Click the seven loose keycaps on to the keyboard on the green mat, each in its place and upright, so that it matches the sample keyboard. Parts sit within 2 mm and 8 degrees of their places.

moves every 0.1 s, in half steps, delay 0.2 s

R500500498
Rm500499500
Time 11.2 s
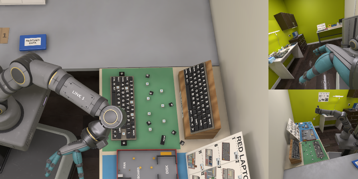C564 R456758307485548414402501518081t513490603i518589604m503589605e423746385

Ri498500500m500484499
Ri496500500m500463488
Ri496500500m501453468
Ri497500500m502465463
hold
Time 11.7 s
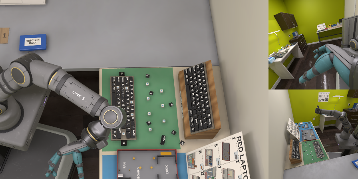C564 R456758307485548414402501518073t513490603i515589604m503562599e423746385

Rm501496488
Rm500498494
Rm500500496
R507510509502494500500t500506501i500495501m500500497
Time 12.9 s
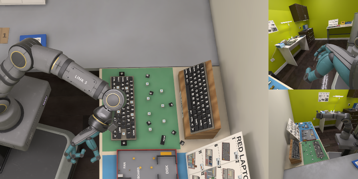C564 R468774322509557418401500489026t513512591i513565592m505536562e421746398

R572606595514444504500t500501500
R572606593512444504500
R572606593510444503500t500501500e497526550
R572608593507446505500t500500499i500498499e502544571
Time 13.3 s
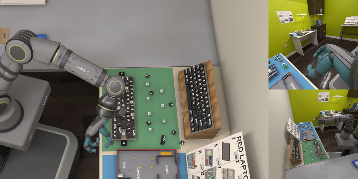C564 R480791337531563429408500460017t514518591i514559592m505536562e417746405

R574608595505444505500t500504498i500495498m500500498e504564587
R574606595506444503500t500501500i500499500m500501500e502574589
R574606593504444503500i500502501m500500501e501576579
R572606591502444500500t500500501m500500501e501574567
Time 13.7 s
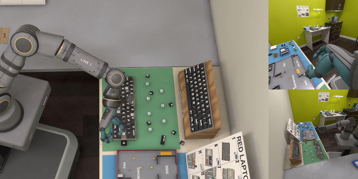C564 R494810354550567445426500432013t514520590i515556591m505537561e418754418

R572606591500444500500e502576559
R569602586500448498500e504572547
R562594577500452498500e502572541
R552578564501460496500e502564533
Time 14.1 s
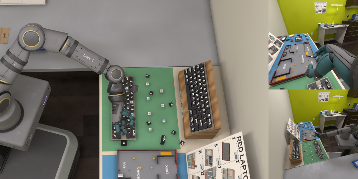C564 R504825367562568460446500416015t514520591i514558592m505537562e418763426

R542562550501468496500
R528542534500478498500
hold
hold
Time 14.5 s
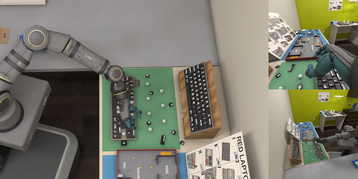C564 R513837378570566474465500406015t514520591i514558592m505537562e418774432

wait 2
R500500498
hold
R501500496500498498500
R505500493499488496500
R510502485499476492500e488516514
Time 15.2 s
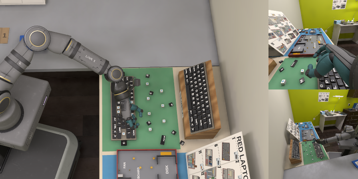C564 R514839380571567477469500405015t514520591i514558592m505537562e419776433

R517506476497460490500e488522516
R524510469498448488500e494524511
R527512465499438490500
R529512462499434494500
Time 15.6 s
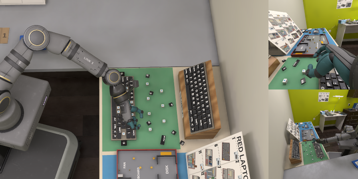C564 R516840378576564486482500402015t514520591i514558592m505537562e417779435

R529514462500432498500
R529516462499428504500
R532518460499424510500
R532520458496422516500
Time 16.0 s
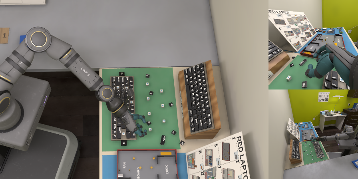C564 R520841374579561509511500401015t514520591i514558592m505537562e420779433

R534518458491420521500e576474387
R536518458485420524500e570492386
R536518458478422527500e561510395
R534520458472424530500e554526402
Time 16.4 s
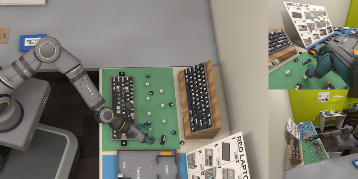C564 R525845369565567537550499413015t514520591i514558592m505537562e431775419

R532518460463426531500e546538411
R529518462457430531500e539546423
R525518465456436524500e529548437
R522516471459446521500
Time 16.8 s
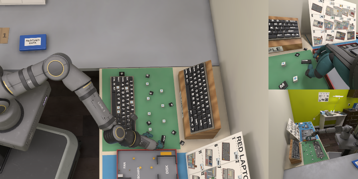C564 R530848364536580548580499441015t514520591i514558592m505537562e440778404

R517514478466458513500
R514510484472468510500
hold
hold
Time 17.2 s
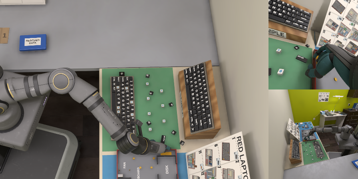C564 R533851359511593535595500469015t514520591i514558592m505537562e444785395

R500502498
hold
hold
hold
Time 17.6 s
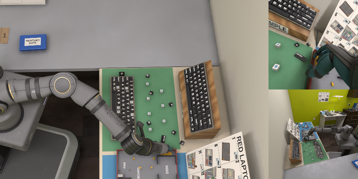C564 R534852357506595529597500477015t514520591i514558592m505537562e445787393

R508506517
R515514534498500500500
R522522547
R522526547498498498500
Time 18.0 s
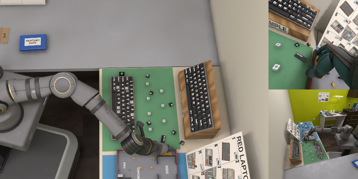C564 R534853358507595529597500477015t514520591i514558592m505537562e445787393

R517526537
R511524524
R506518513
R501514504
